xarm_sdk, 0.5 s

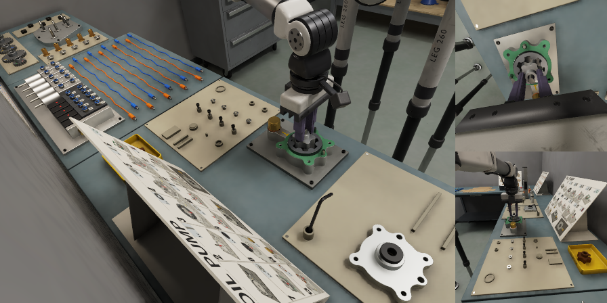R 573 158 73, 0 0 -100, 98 20 0, 23. Base. Camera 923 521 527, -28 -65 -71, -85 51 -13
arm.set_servo_cartesian([573.0, 157.7, 72.7, -179.9, -0.1, 101.8])
arm.set_gripper_position(181)
base.move(0.0, 0.0, 0.0)

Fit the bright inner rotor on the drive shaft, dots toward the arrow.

arm.set_servo_cartesian([572.5, 156.8, 68.8, -180.0, -0.1, 101.8])
arm.set_gripper_position(113)
